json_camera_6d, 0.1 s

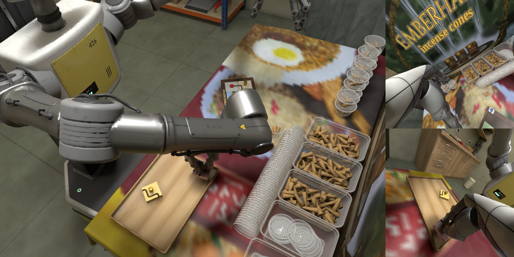R 28 103 805, 8 62 78, -100 6 6, 2, tips 17 40 134, 26 59 136, 6 57 134, -11 46 60. L 216 -284 755, 8 62 78, -89 -31 33, 104, tips 9 10 133, 25 -112 135, 7 -113 135, -11 -113 131. Camera 754, -8 -62 -78
{"right": {"position": [0.028, 0.103, 0.805], "rotation": [0.009, 0.782, -0.623, -0.997, 0.056, 0.055], "gripper": 0.002, "thumb": [0.017, 0.040, 0.134], "index": [0.026, 0.059, 0.136], "middle": [0.006, 0.057, 0.134], "ring": [-0.011, 0.046, 0.060]}, "left": {"position": [0.216, -0.284, 0.755], "rotation": [-0.446, 0.722, -0.529, -0.892, -0.308, 0.332], "gripper": 0.104, "thumb": [0.009, 0.010, 0.133], "index": [0.025, -0.112, 0.135], "middle": [0.007, -0.113, 0.135], "ring": [-0.011, -0.113, 0.131]}}

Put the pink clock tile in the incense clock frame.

{"right": {"position": [0.028, 0.095, 0.801], "rotation": [0.062, 0.778, -0.625, -0.995, 0.096, 0.021], "gripper": 0.000, "thumb": [0.017, 0.052, 0.130], "index": [0.024, 0.049, 0.133], "middle": [0.007, 0.056, 0.134], "ring": [-0.011, 0.045, 0.061]}, "left": {"position": [0.216, -0.285, 0.756], "rotation": [-0.446, 0.722, -0.529, -0.891, -0.308, 0.333], "gripper": 0.104, "thumb": [0.009, 0.010, 0.133], "index": [0.025, -0.112, 0.135], "middle": [0.007, -0.113, 0.135], "ring": [-0.011, -0.113, 0.131]}}
